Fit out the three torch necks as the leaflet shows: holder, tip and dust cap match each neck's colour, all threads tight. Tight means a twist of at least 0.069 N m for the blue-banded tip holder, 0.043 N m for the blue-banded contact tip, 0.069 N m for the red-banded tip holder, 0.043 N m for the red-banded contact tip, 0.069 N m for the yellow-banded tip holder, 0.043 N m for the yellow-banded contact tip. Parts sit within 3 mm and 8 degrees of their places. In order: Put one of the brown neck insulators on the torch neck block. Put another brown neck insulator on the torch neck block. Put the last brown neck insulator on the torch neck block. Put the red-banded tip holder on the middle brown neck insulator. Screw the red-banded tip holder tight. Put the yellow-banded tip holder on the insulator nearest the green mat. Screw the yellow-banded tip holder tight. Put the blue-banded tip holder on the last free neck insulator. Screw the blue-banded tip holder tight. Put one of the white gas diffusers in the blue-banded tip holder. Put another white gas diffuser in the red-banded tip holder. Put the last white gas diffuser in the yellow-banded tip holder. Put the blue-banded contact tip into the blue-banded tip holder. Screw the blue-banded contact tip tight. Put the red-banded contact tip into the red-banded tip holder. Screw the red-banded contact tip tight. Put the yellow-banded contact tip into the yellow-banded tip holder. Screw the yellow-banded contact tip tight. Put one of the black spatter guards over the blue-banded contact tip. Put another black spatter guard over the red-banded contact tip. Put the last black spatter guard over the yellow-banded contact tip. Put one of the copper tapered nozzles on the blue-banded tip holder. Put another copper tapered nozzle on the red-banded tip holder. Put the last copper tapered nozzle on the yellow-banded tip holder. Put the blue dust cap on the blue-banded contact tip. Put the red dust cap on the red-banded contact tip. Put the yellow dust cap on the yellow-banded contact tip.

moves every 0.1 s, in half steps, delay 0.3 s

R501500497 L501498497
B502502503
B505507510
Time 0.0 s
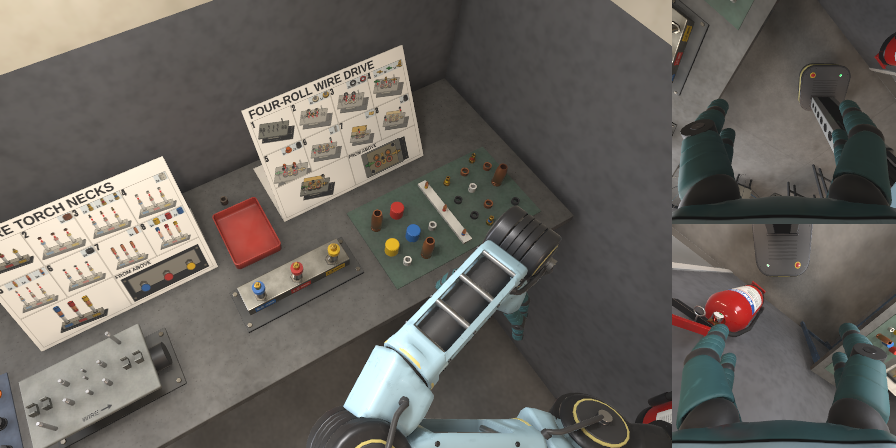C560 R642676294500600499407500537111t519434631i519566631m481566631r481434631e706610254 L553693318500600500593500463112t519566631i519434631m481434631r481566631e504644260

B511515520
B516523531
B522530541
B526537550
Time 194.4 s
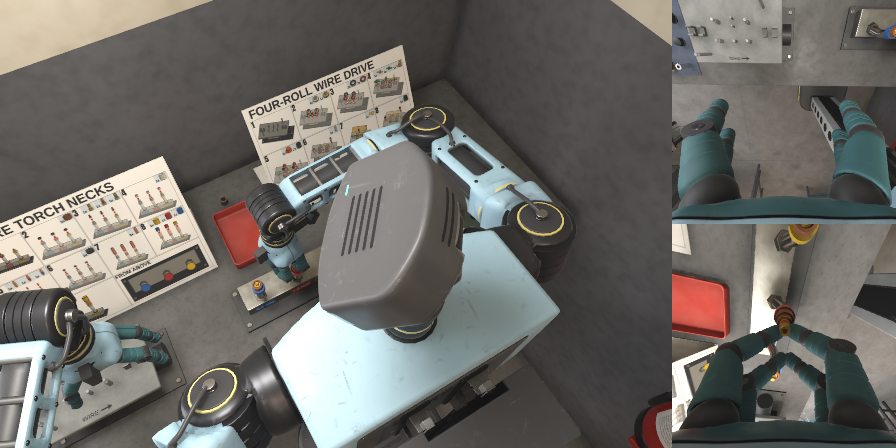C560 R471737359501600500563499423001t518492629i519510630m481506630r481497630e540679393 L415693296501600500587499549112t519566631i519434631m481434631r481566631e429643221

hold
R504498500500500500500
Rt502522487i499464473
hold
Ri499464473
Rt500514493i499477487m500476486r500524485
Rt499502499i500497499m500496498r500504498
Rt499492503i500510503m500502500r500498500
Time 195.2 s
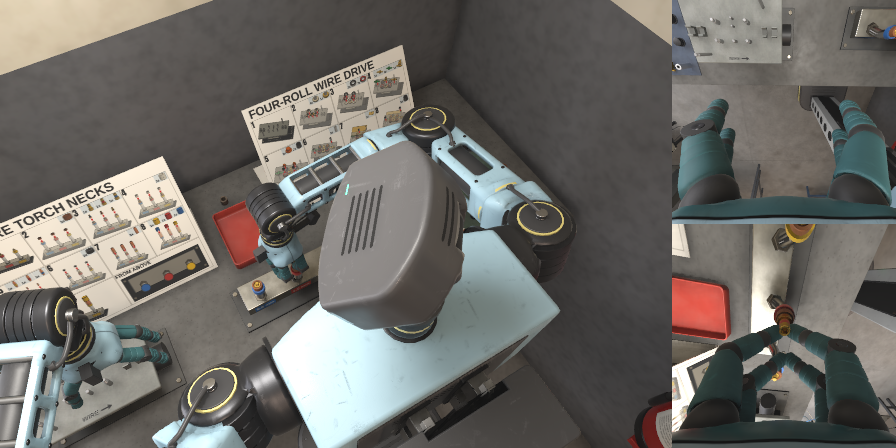C560 R471737359500600500562499422001t518492629i519510630m481506630r481497630e540679393 L415693296501600500587499549112t519566631i519434631m481434631r481566631e429643221

Rt500483503i500519504m500513500r500484500
Rt501480503i500521503r500484500
Rt501482502i500517501m500511500
Rt501494501i500506501
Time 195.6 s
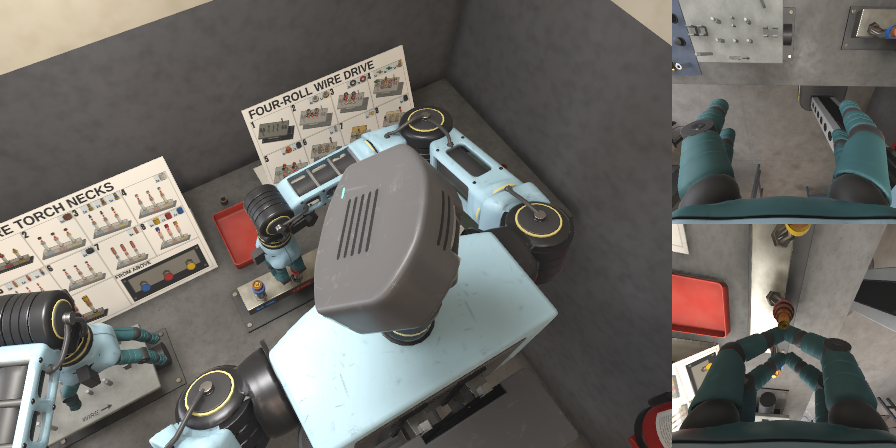C560 R470737358500600500562499422000t517494628i519508629m481508631r481494631e540679393 L415693296501600500587499549112t519566631i519434631m481434631r481566631e429643222

Rt501501500i500499500
Rt500504500
Ri500497500
R504500500
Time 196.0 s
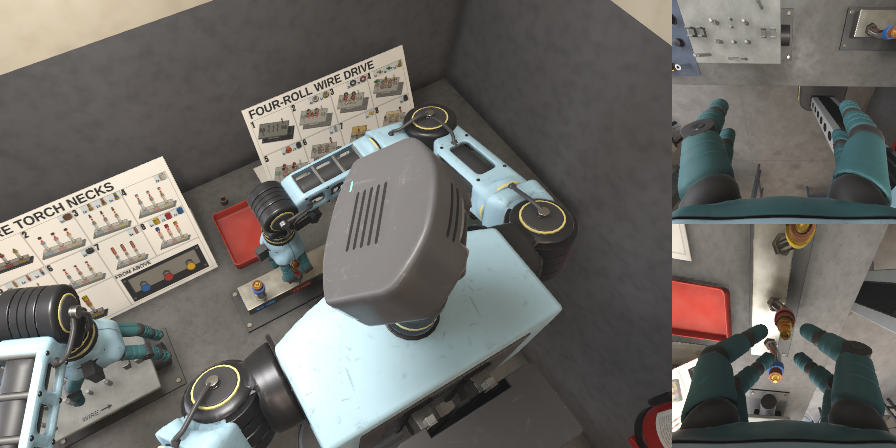C560 R471737359501600500562499422033t518476631i519525631m481520631r481480631e540679393 L415693296501600500587499549112t519566631i519434631m481434631r481566631e429643221

hold
hold
hold
hold
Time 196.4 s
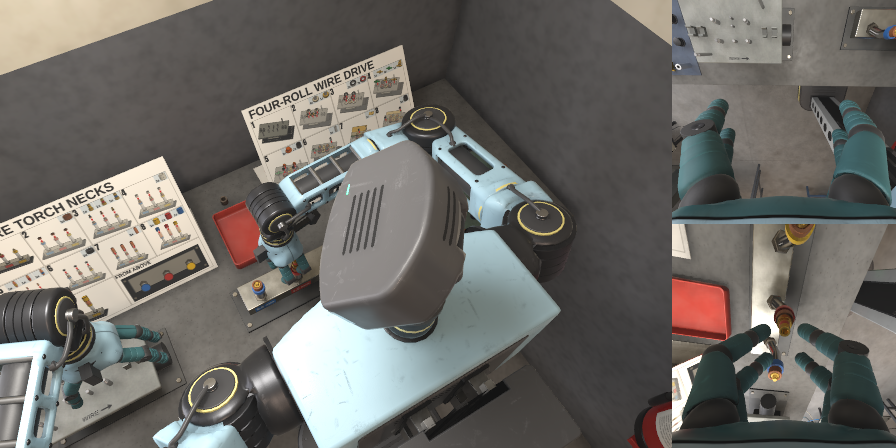C560 R471737359501600500562499422026t518479631i519521631m481521631r481479631e540679393 L415693296501600500587500549112t519566631i519434631m481434631r481566631e429643221

hold
hold
R505502502
R505504502
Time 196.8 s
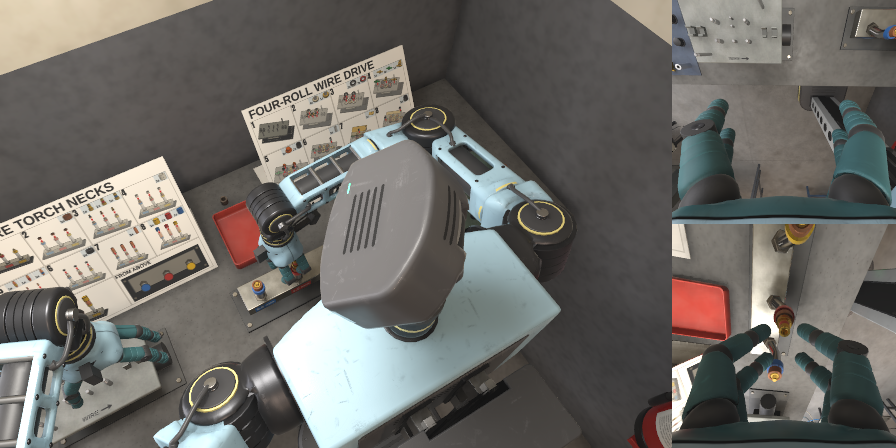C560 R471737359501600500562499422026t518479631i519521631m481521631r481479631e540679393 L415693296501600500587499549112t519566631i519434631m481434631r481566631e429643221

R503508503
R503510501
R503510501
R504508498
hold
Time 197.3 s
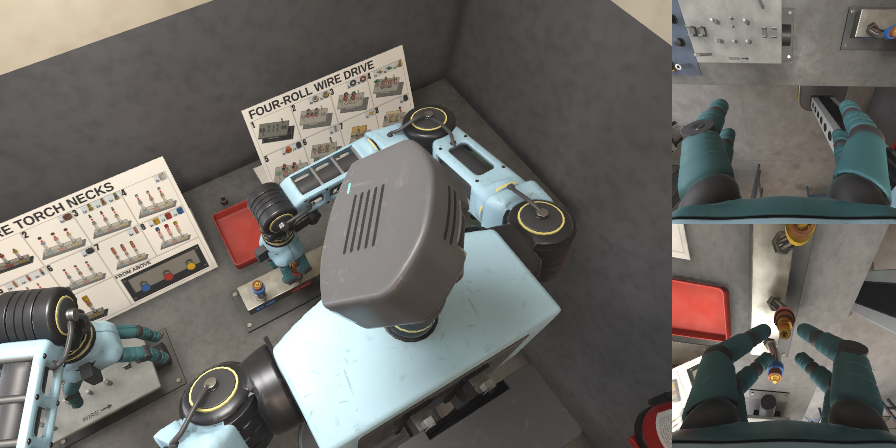C560 R471738359501600500562499422026t518479631i519521631m481521631r481479631e540679393 L415693296501600500587499549112t519566631i519434631m481434631r481566631e429643221

hold
hold
hold
hold
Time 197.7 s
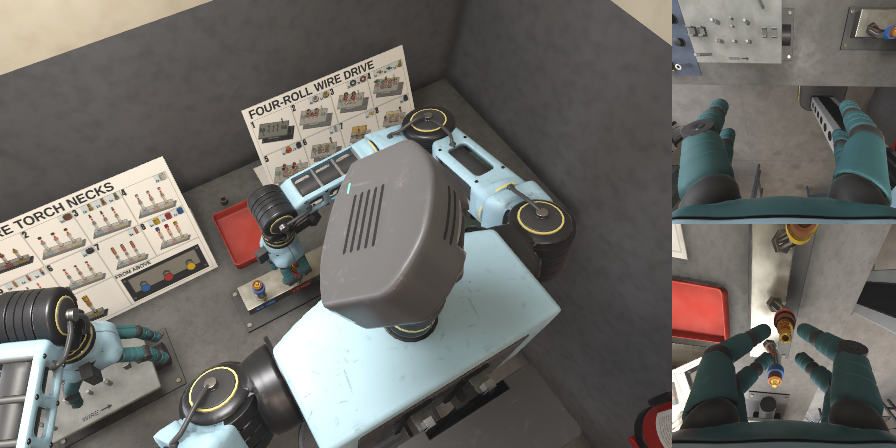C560 R471739359501600500562499422026t518479631i519521631m481521631r481479631e540680393 L415693296501600500587499549112t519566631i519434631m481434631r481566631e429643221

R503500501
R503502501
R502504499
R502504499
R502504499
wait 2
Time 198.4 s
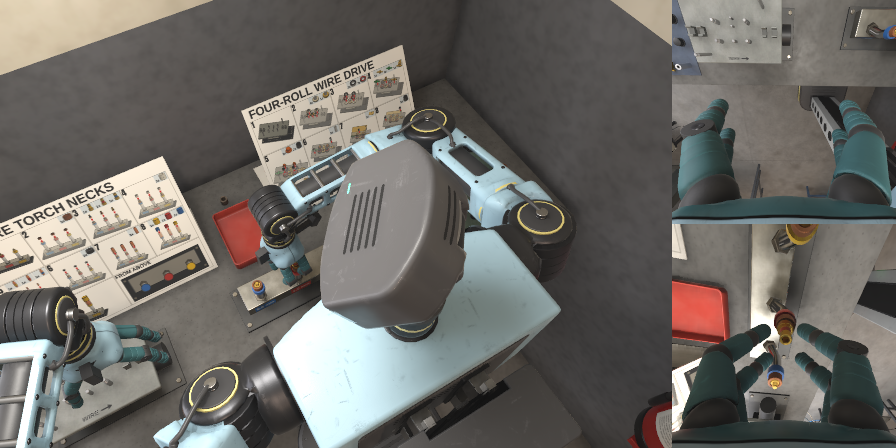C560 R471740359501600500562499422026t518479631i519521631m481521631r481479631e540680393 L415693296501600500587499549112t519566631i519434631m481434631r481566631e429643221

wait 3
Rt500504500i500495500m500496500r500505500
hold
Rt500504500r500505500
Rt500504500i500495500m500496500r500505500
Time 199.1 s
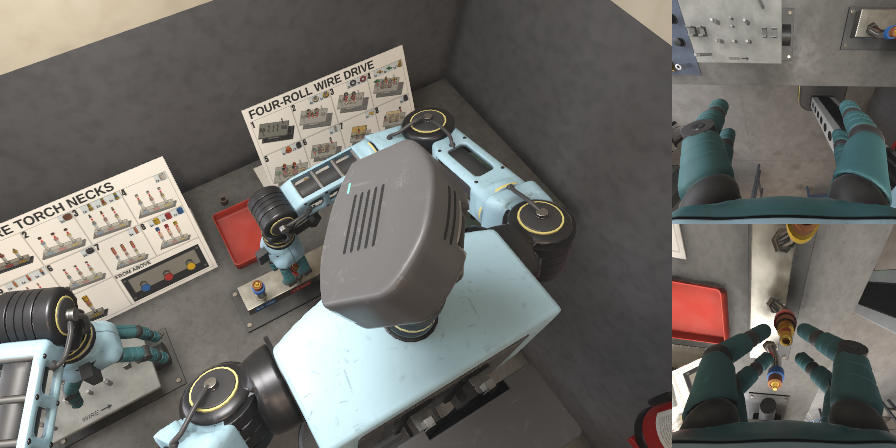C560 R471740359501600500562499422024t518480631i519521631m481520631r481480631e540680393 L415693296501600500587499549112t519566631i519434631m481434631r481566631e429643221

Rt500504500i500501500m500496500r500505500
Rt500504500i500501500r500505500
Rt500504500m500496500r500505500
Rt500499500m500496501r500505500
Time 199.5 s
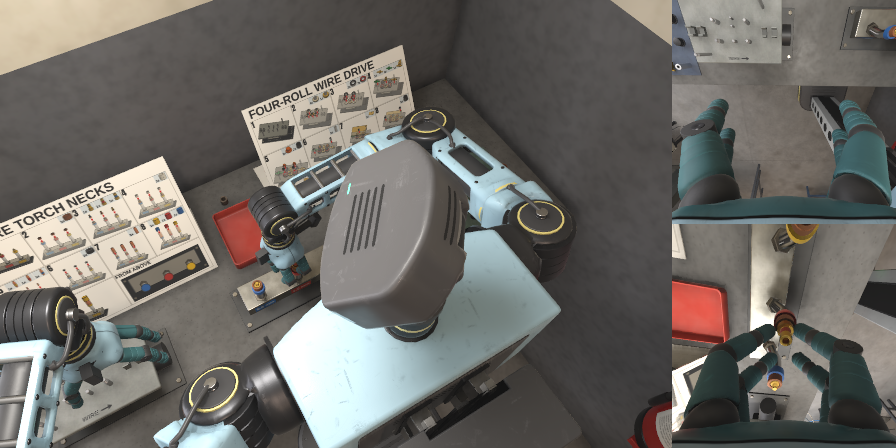C560 R471740359501600500562499422016t518486631i519518631m481515631r481487631e540680393 L415693296501600500587499549112t519566631i519434631m481434631r481566631e429643221

Rr500505500
Rm500496500r500505500
Rm500495500r500504500
Rm500494500
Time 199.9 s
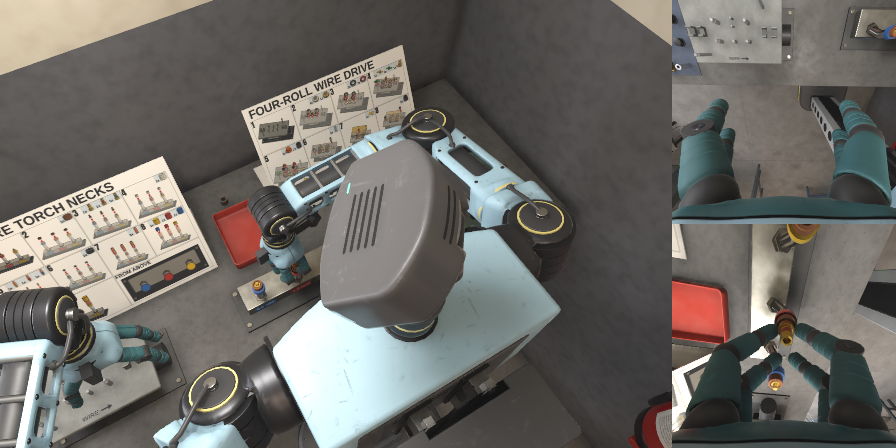C560 R471740359501600500562499422016t518486631i519519631m481511631r481492631e540680393 L415693296501600500587499549112t519566631i519434631m481434631r481566631e429643221

Rm500495500r500502500
Rt500509497i500486495m500487494r500513494
Rt500502500i500497500m500497499r500502499
Ri500499500m500497499r500503499
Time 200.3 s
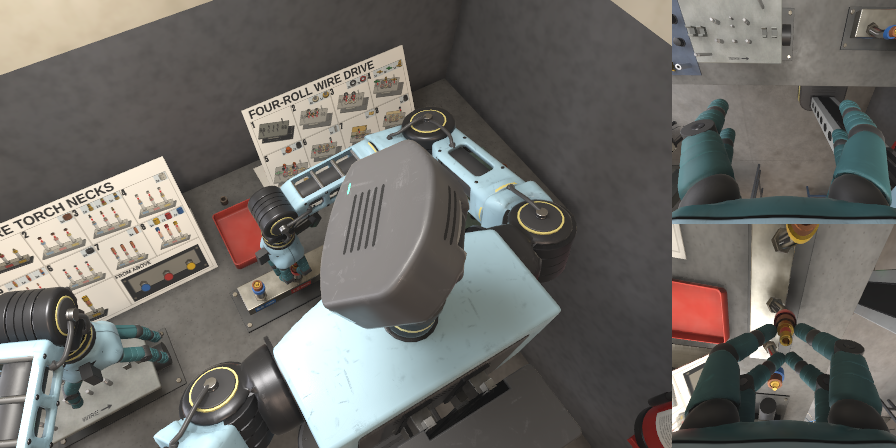C560 R471740359501600500562499422017t518485631i519518631m481507632r481494632e540680393 L415693296501600500587499549112t519566631i519434631m481434631r481566631e429643221

Rt500510496i500483493m500481490r500518490
Rt500520489i500468482m500467478r500532478
Rt500525484i500461474m500461468r500538468
Rt501524486m500462469r500538469
hold
R506498499503504501500
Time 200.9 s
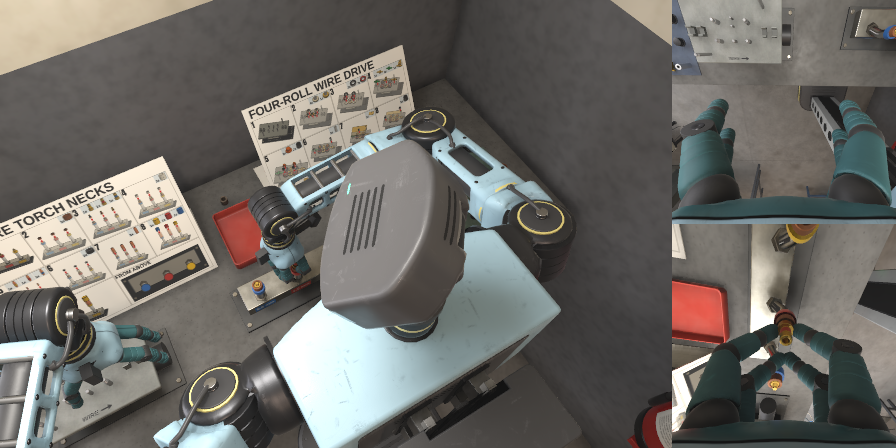C560 R471740359501600500562499422009t518489629i519515630m481505631r481495631e540680393 L415693296501600500587499549112t519566631i519434631m481434631r481566631e429643221

R505498502503510501500t500522487
R505498502502516499500
R505498502500518500500
R505498502500520500500
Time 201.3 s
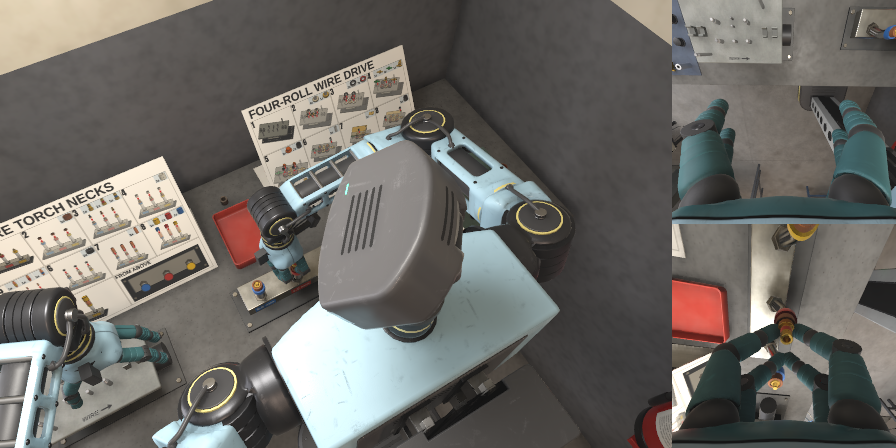C560 R471740359500600500561500421009t519490629i519515630m481505631r481496631e540680393 L415693296501600500587499549112t519566631i519434631m481434631r481566631e429643221

R505498502500520500500
R505496502500520500500
R505496502500518500500
R505496502500516500500
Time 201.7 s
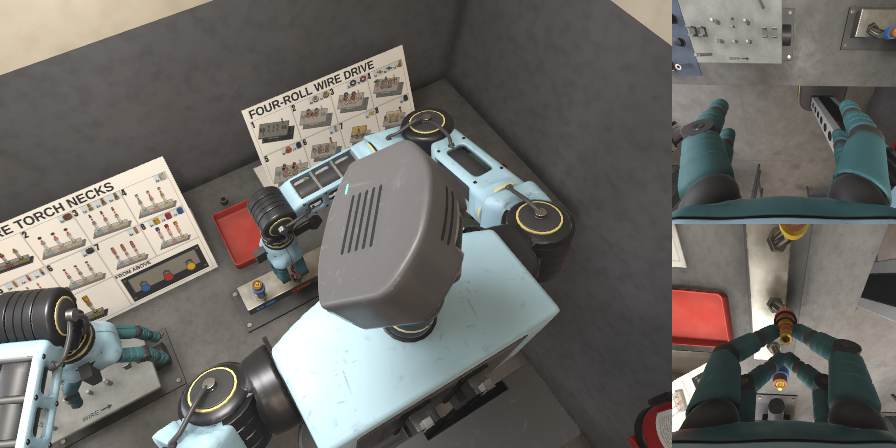C560 R471740360500600500553500415009t518489629i519514630m481505631r481496631e540680393 L415693296501600500587499549112t519566631i519434631m481434631r481566631e429643221

R507496501500512500500
R507496501502510499500
R507496501502508499500
R504498498500498500500
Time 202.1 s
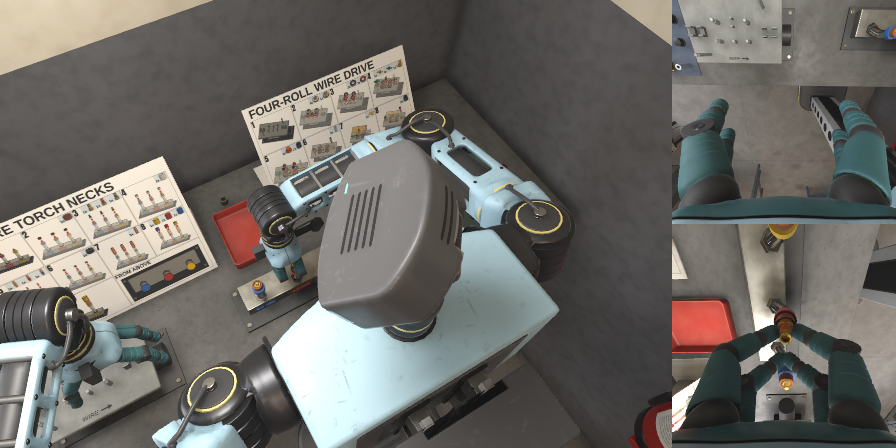C560 R470740360500600500545500410008t518489629i519514630m481505631r481496631e540681393 L415693296501600500587499549112t519566631i519434631m481434631r481566631e429643221

hold
hold
hold
hold
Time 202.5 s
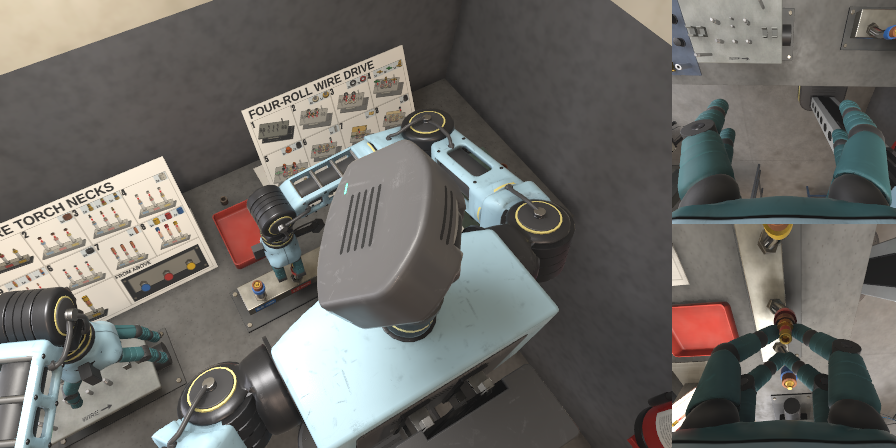C560 R470740360500600500544500410008t518490629i519514630m481505631r481496631e540681393 L415693296501600500587499549112t519566631i519434631m481434631r481566631e429643221

Rt500514493i500476487m500475484r500525484
Rt500502499i500496498m500495498r500505498
Rt500498500i500502500m500502500r500498500
Rt500496500i500504500m500504500r500496500
Rt500492500i500508500m500510499r500489499
Rt501489501i500509500m500513499r500486499
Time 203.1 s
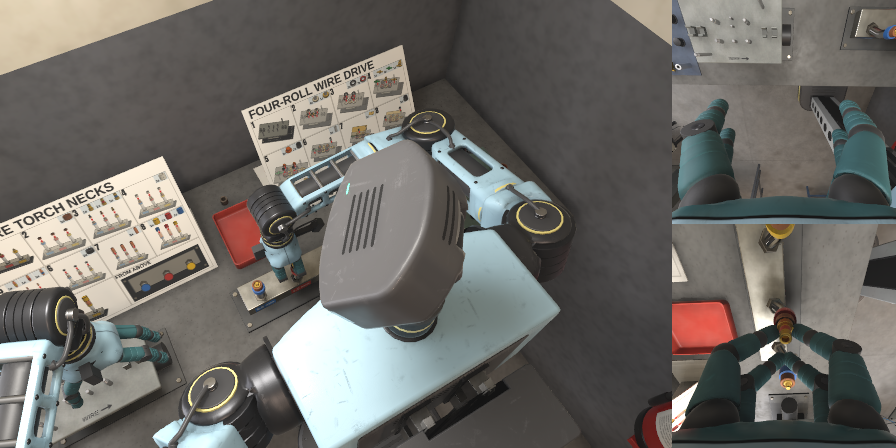C560 R470740360500600500545500410012t518488629i519516630m481507632r481494631e540681393 L415693296501600500587499549112t519566631i519434631m481434631r481566631e429643221

Rt501492502i500505501r500488500
Rt501498501i500499500
hold
Rt500502500
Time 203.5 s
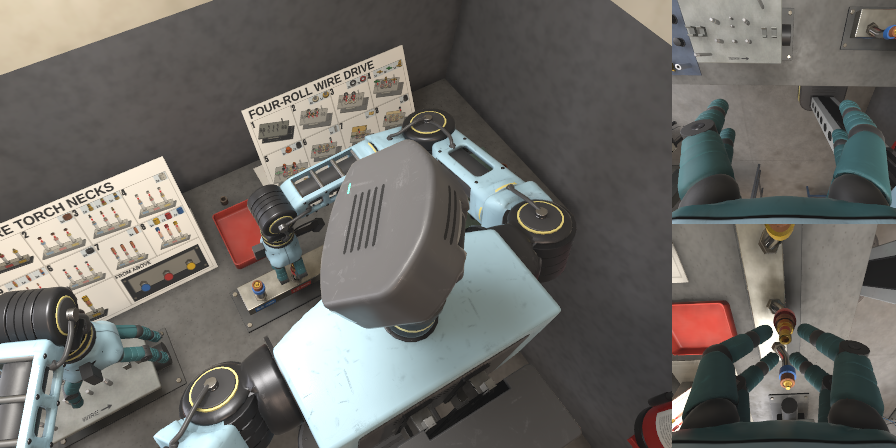C560 R471740360500600500544500410030t518478630i519524631m481518631r481482631e540681392 L415693296501600500587499549112t519566631i519434631m481434631r481566631e429643221

Ri500499500
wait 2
R504494500
R504486500
R502474499
R502460499
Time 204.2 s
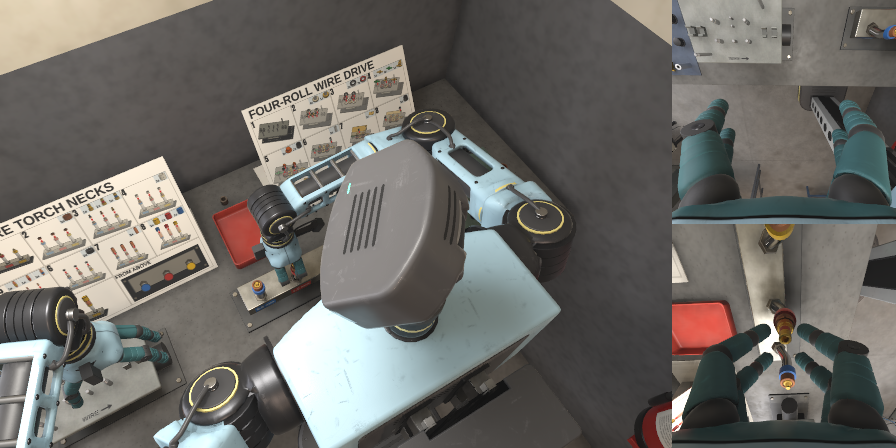C560 R471740360500600500544500410026t519479631i519521631m481521631r481479631e540681393 L415693296501600500587499549112t519566631i519434631m481434631r481566631e429643221

R503446501
R509434505500498500500
R529436516500484500500
R548446529500470500500
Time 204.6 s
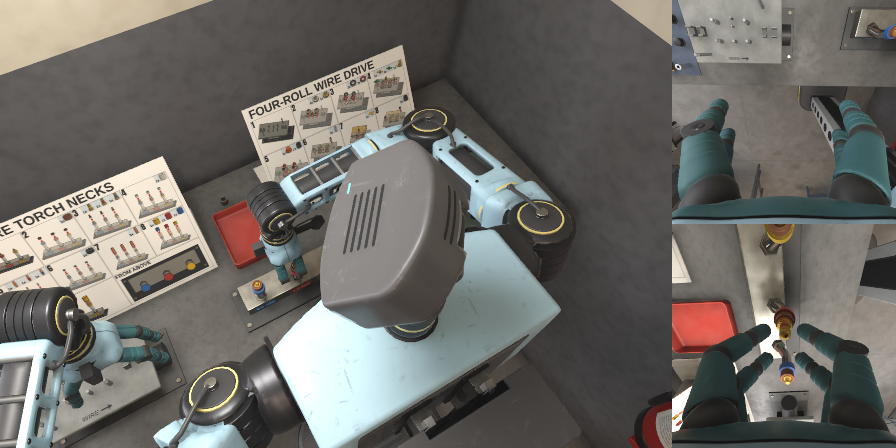C560 R471736360500600500544500410026t519479631i519521631m481521631r481479631e540678393 L415693296501600500587499549112t519566631i519434631m481434631r481566631e429643221

R566466545500458500500
R576484554500452500500r500501500
R580494559500450500500i500499500r500501500
R583498560500448500500i500500501
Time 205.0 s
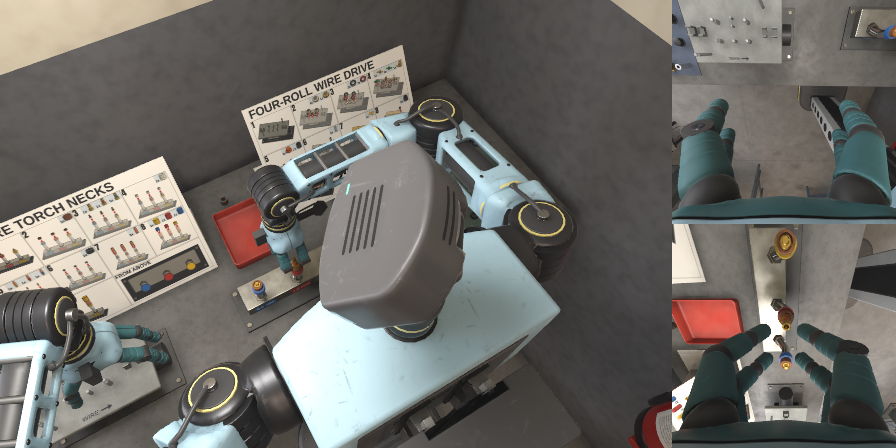C560 R475726363500600500553500415026t519479631i519521631m481521631r481479631e546674397 L415693296501600500587499549112t519566631i519434631m481434631r481566631e429643221

R585500559499448498500t500504499i500495499m500495499r500506498
R584500557501448497500t500499500i500501500m500501500r500501500
R586502556501450497500t500503499i500494498m500495498r500506498
R586504556502450499500t500499501i500501501m500501501r500497501
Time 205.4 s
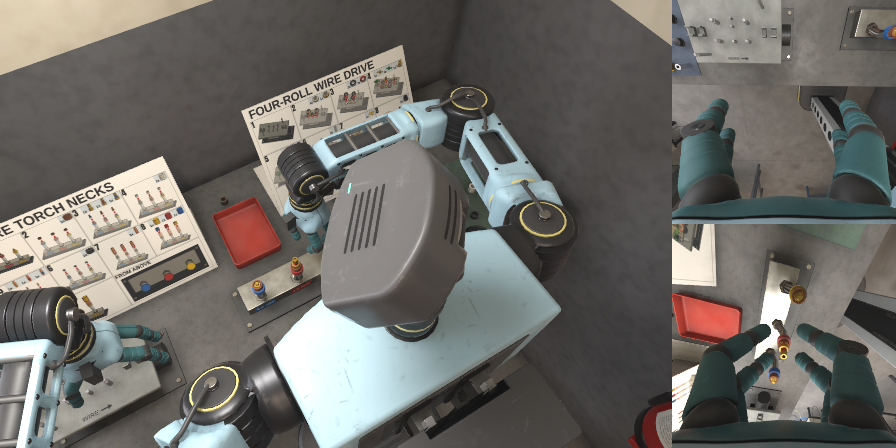C560 R487725372499600500574501433025t519479631i519521631m481521631r481480631e561673400 L415693296501600500587499549112t519566631i519434631m481434631r481566631e429643221

R585510559500450500500
R582516558500450500500i500501501m500502501r500498501
R580522559499450498500i500501500r500499500
R577526556501450497500t500501500
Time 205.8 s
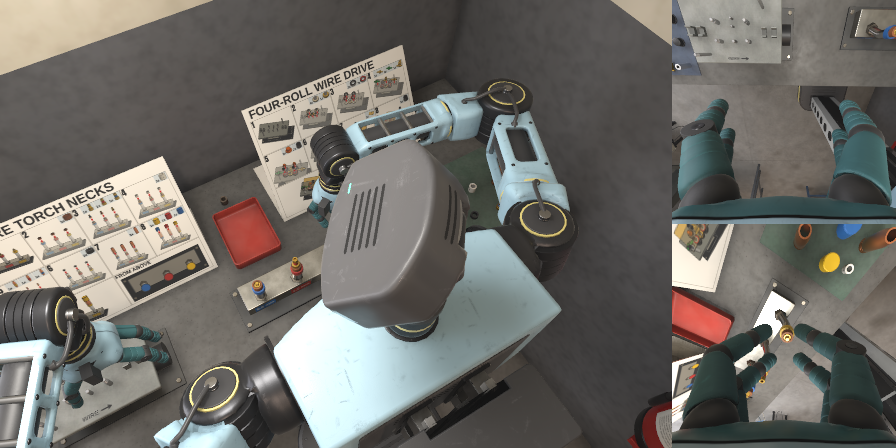C560 R500725381499600500590501456021t519481631i519518630m481518630r481483630e577672401 L415693296501600500587499549112t519566631i519434631m481434631r481566631e429643221

R579530555502450499500
R579530555502450499500i500498500m500499500r500501500
R581530556500448500500i500499500r500500501
R581526556502448499500t500501500r500500501
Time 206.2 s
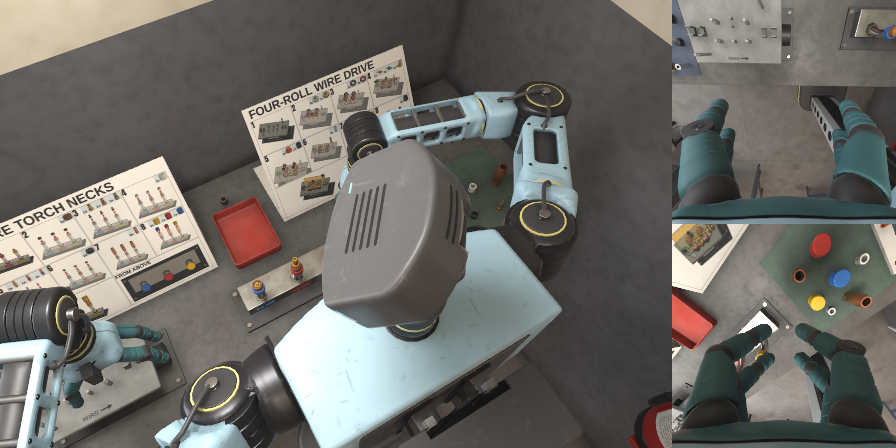C560 R513729391500600500599500483023t519480631i519520631m481520631r481481631e591672398 L415693296501600500587499549112t519566631i519434631m481434631r481566631e429643221

R581526556500448500500
R581524554502450499500
R579524555502450499500
R578524553502450499500
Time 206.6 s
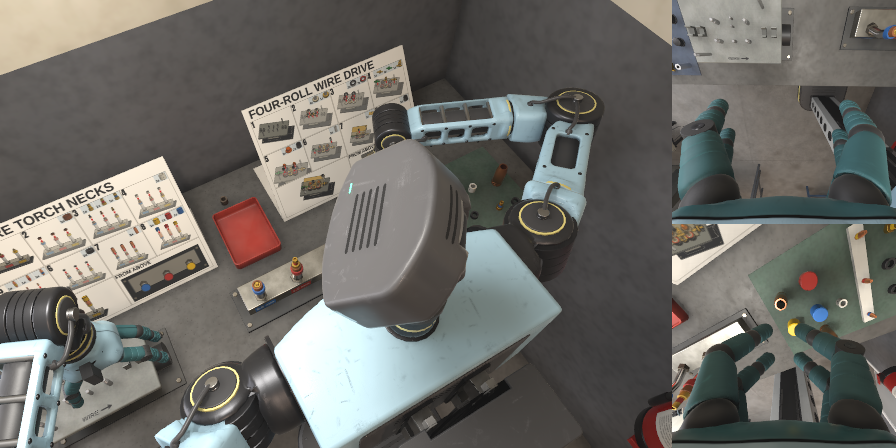C560 R526734400499600500599501512021t519481631i519519631m481519631r481481631e603671392 L415693296501600500587499549112t519566631i519434631m481434631r481566631e429643221

R578526553500450500500
R578528553500450500500
R578528553500450500500
R578528553502448499500
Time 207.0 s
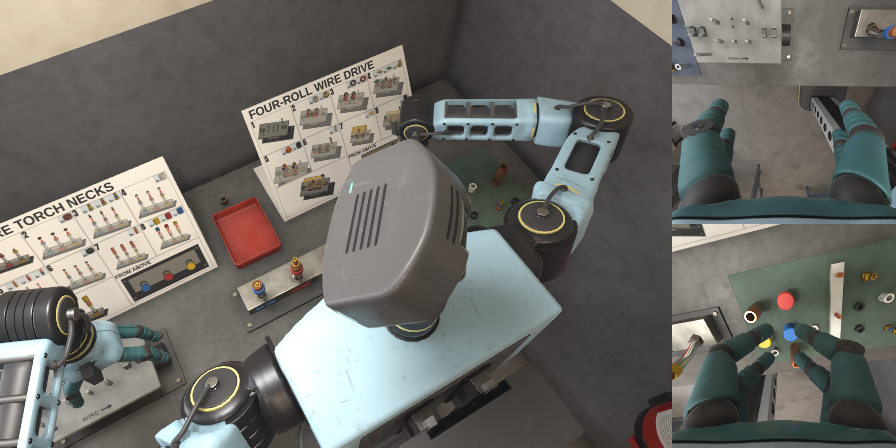C560 R540738410500600500591501542021t519482631i519519631m481519631r481481632e612670387 L415693296501600500587499549112t519566631i519434631m481434631r481566631e429643221

R579528555502448499500
R580528557502448499500
R580526557502450499500
R578528553502450499500
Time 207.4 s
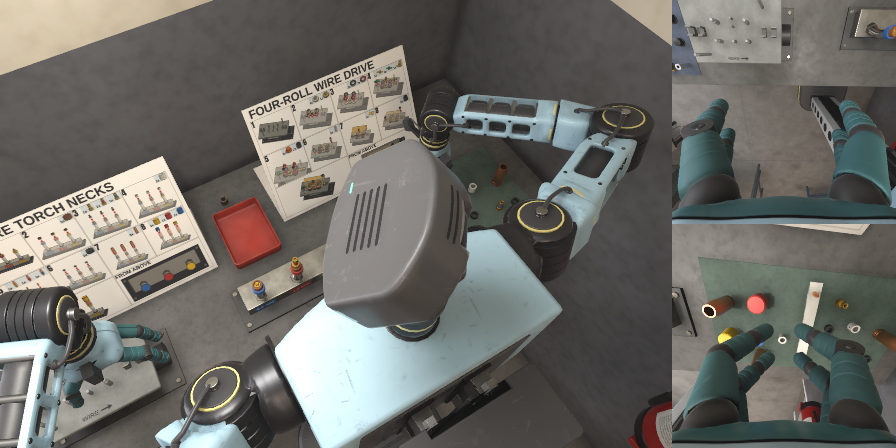C560 R551743418500600499578501563021t519482631i519519631m481519631r481481632e617670382 L415693296501600500587499549112t519566631i519434631m481434631r481566631e429643221

R577530551502450499500
R575536550503448501500
R562548541500448500500
R543558529500452500500
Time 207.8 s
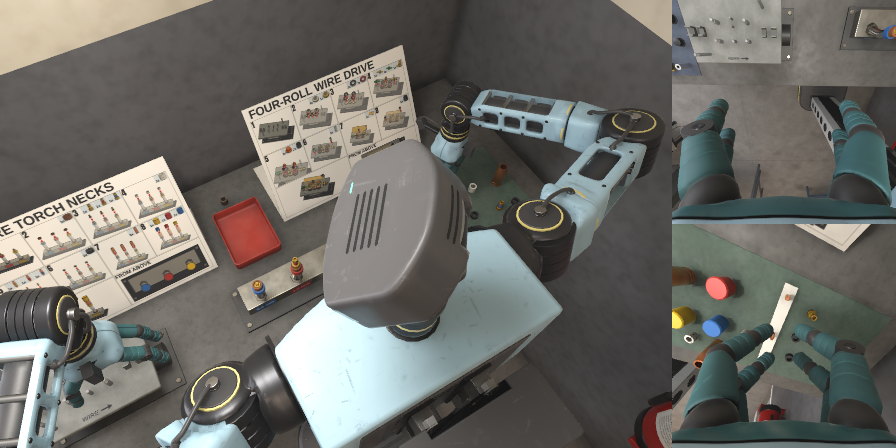C560 R563747427500600499557501582021t519482631i519519631m481519631r481481632e619669380 L415693296501600500587499549112t519566631i519434631m481434631r481566631e429643221

R524562516502466499500
R511558506e486510513
R504544500502492499500
R499530498
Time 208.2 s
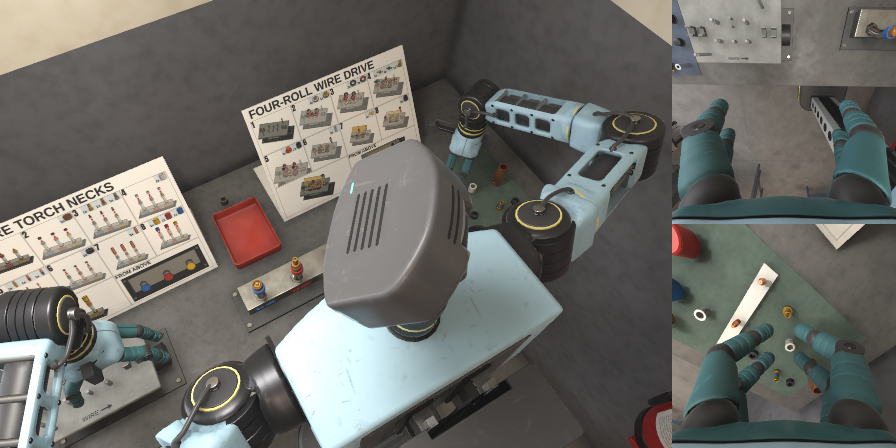C560 R573757434500600499530501595021t519482631i519519631m481519631r481481632e618671381 L415693296500600500587500549112t519566631i519434631m481434631r481566631e429643221

hold
hold
hold
hold
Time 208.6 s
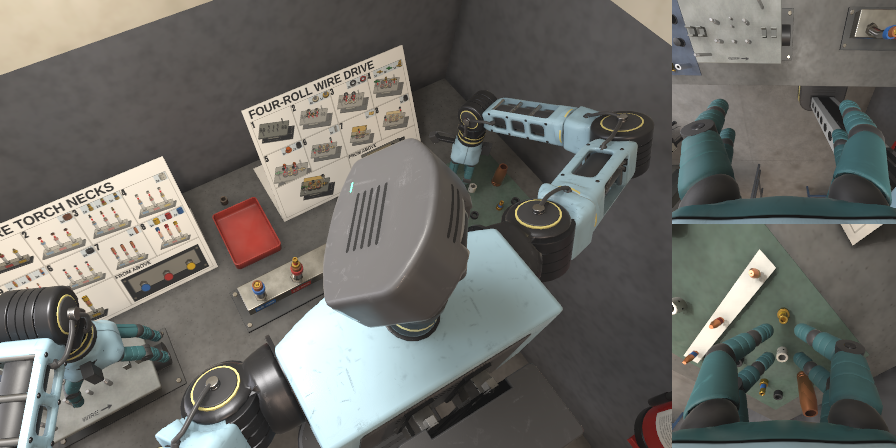C560 R573763434500600499527501596021t519482631i519519631m481519631r481481632e617672382 L415693296500600500587500549112t519566631i519434631m481434631r481566631e429643221

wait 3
R499498498
hold
hold
R498502496
R498506496
R498510495
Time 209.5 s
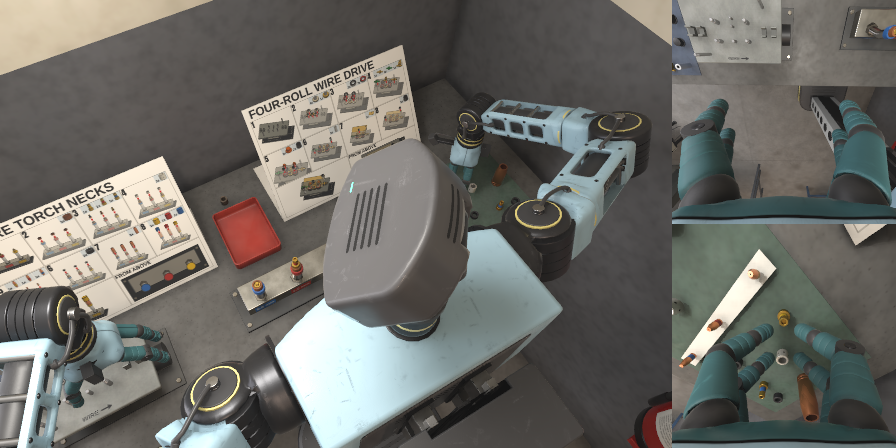C560 R573763434500600500527500596021t519482631i519519631m481519631r481481632e617672382 L415693296500600500587500549112t519566631i519434631m481434631r481566631e429643221

R498512495
R499512494
R500512496
R498514496
R499514498
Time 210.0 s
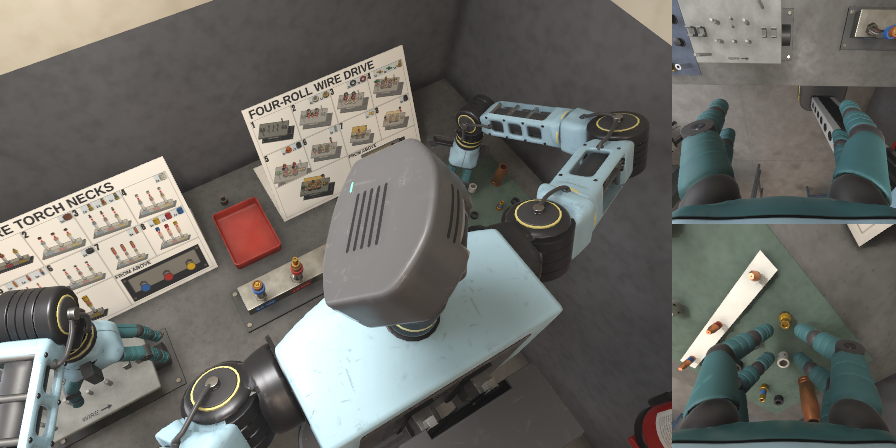C560 R572765433500600500527500596021t519482631i519519631m481519631r481481632e616673383 L415693296500600500587500549112t519566631i519434631m481434631r481566631e429643221

R499514498
R501512497
R501510497
R501508497
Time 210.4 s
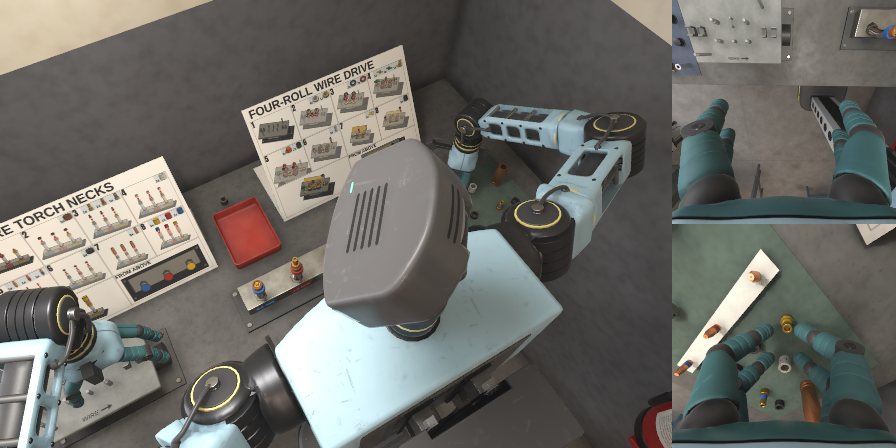C560 R572767433500600499527500596021t519482631i519519631m481519631r481481632e615674383 L415693296500600500587500549112t519566631i519434631m481434631r481566631e429643221

hold
hold
hold
hold
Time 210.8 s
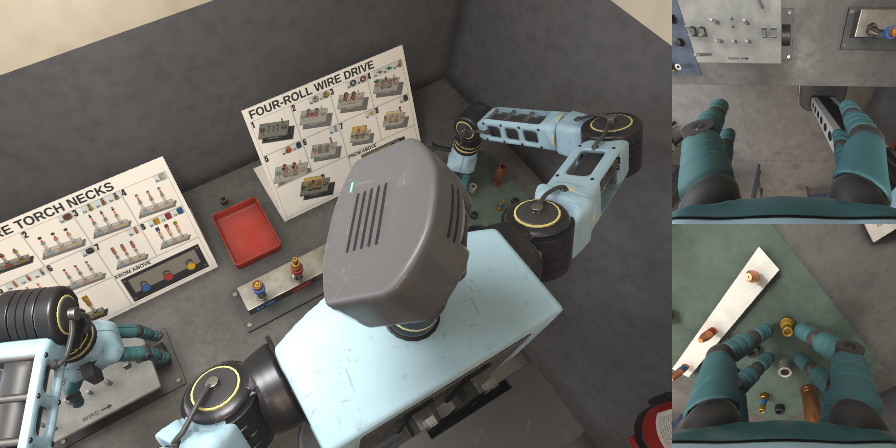C560 R572769433500600499527500596021t519482631i519519631m481519631r481481632e615674383 L415693296500600500587500549112t519566631i519434631m481434631r481566631e429643221

hold
R500500500
R501500502
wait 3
Rt500505500i500495500m500496500r500506499
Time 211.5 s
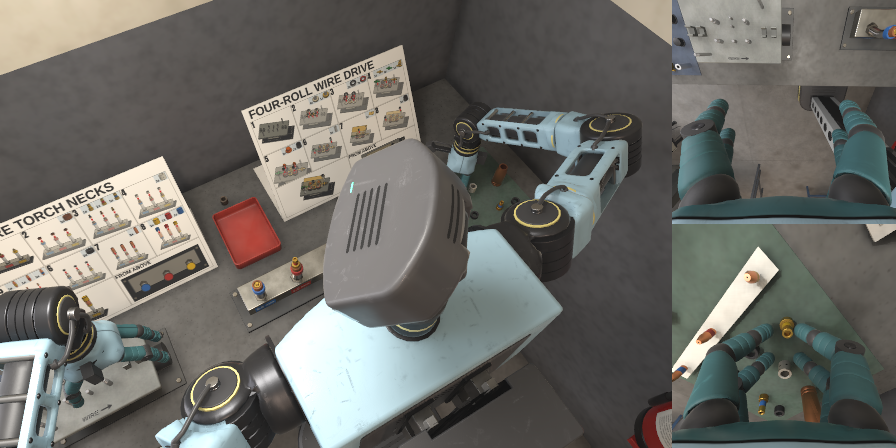C560 R572769433500600500527500596021t519482631i519519631m481519631r481481632e614675384 L415693296500600500587500549112t519566631i519434631m481434631r481566631e429643221

hold
Rt500506500m500496500r500506500
Rt500506500i500495500m500496500r500505500
Rt500505500i500495500m500496500r500505500
Rt500506500i500495500m500496500r500505500
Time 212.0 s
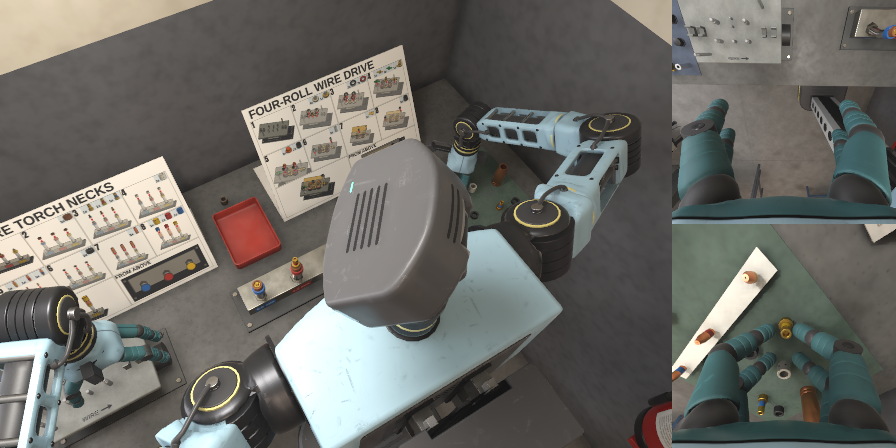C560 R572769433500600500527500596012t519486631i519515631m481515631r481486631e615675384 L415693296500600500587500549112t519566631i519434631m481434631r481566631e429643221

Rt500500499i500500499m500496500r500505500
Ri500500499m500496500r500505500
Rt500499499m500496500r500505500
Rm500496500r500503500
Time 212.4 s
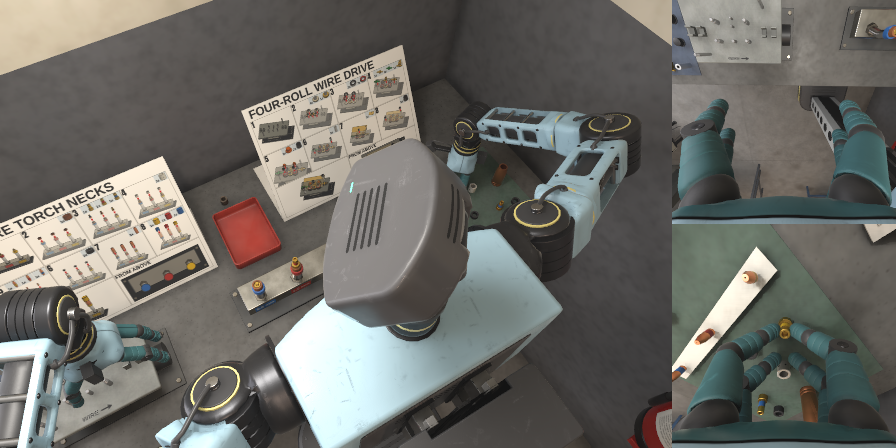C560 R572769433500600500527500596007t519490632i519514632m481511631r481491631e615675384 L415693296500600500587500549112t519566631i519434631m481434631r481566631e429643221

Rm500495500
Rt500503499i500495498m500496498r500505498
Rt500508497i500487495m500488494r500514493
Rt500513494i500479491m500481489r500521488
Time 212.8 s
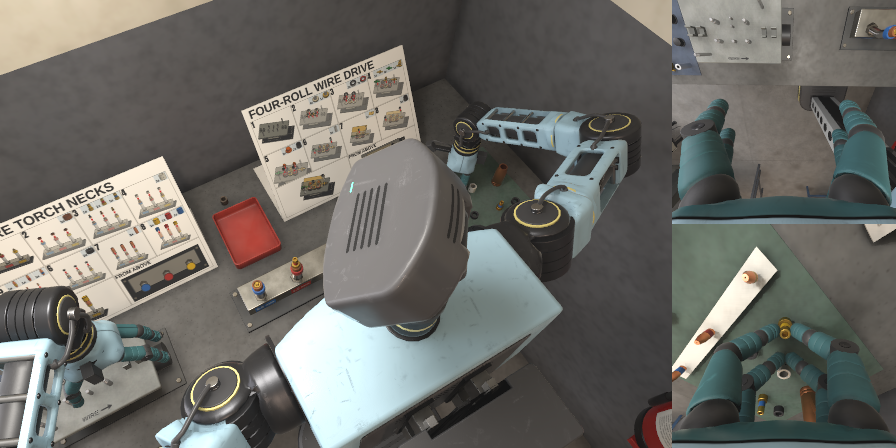C560 R572769433500600500527500596009t519489631i519514631m481508631r481494632e615675384 L415693296500600500587500549112t519566631i519434631m481434631r481566631e429643221

Rt500514493i500478489m500479488r500522486
Rt500514493r500522487
hold
R499496498
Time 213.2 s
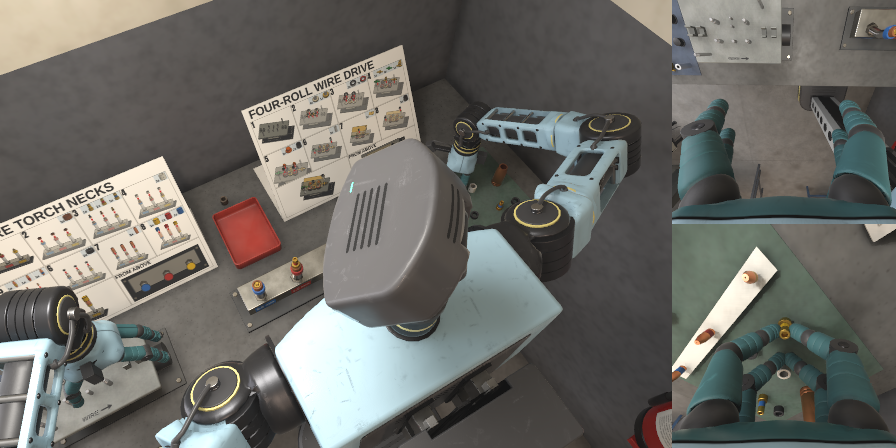C560 R572769433500600500527500596005t519491630i519512630m481507630r481496631e615675384 L415693296500600500587500549112t519566631i519434631m481434631r481566631e429643221

R499492498
R499482498
R502470499
R502456499501492502500
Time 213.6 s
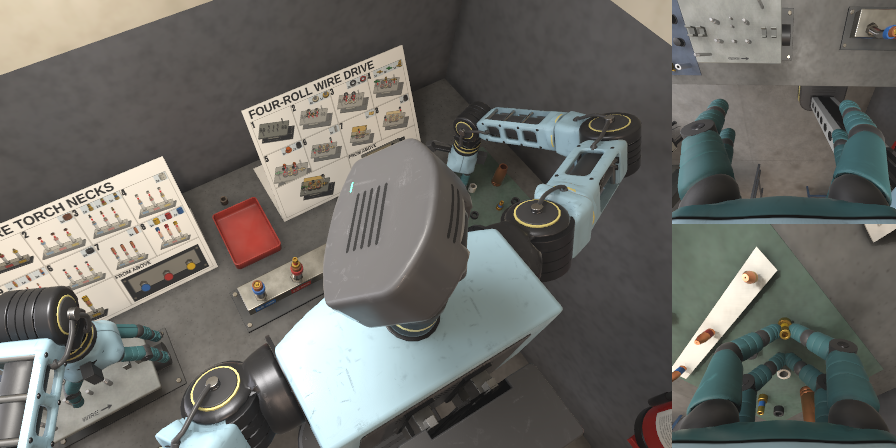C560 R572769433500600500527500596004t519491630i519512630m481507631r481496631e615675384 L415693296500600500587500549112t519566631i519434631m481434631r481566631e429643221

R502442499500478500500
R499426498500464500500
R498412496500454500500
R490408491500452500500
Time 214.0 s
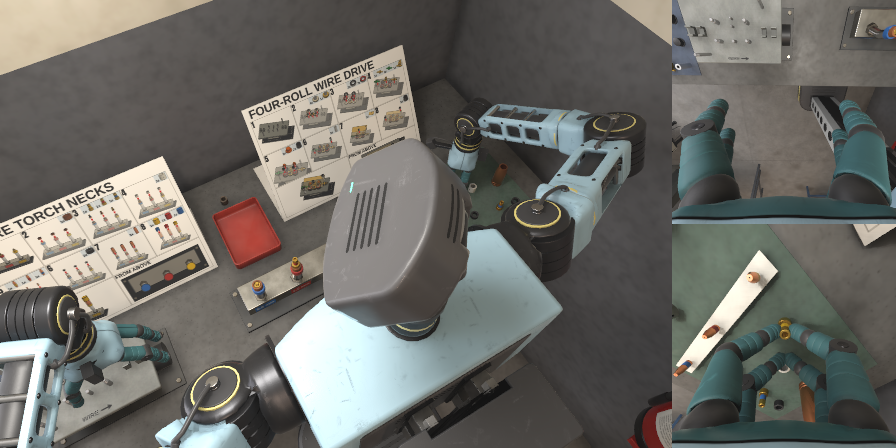C560 R572764434500600500525500597004t519491630i519512630m481507631r481496631e617673382 L415693296500600500587500549112t519566631i519434631m481434631r481566631e429643221

R476412480498450501500
R457426467497450499500
R442442453499450498500
R431460443499450498500
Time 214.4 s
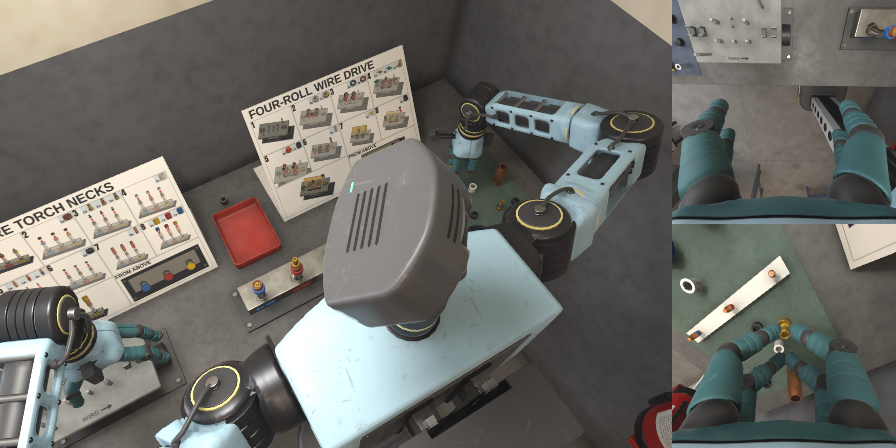C560 R571751433500600500501500600004t519491630i519512630m481507631r481496631e620669379 L415693296500600500587500549112t519566631i519434631m481434631r481566631e429643221

R424472442500452500500
R419478440498452501500
R419482440498452501500
R419482440498450501500
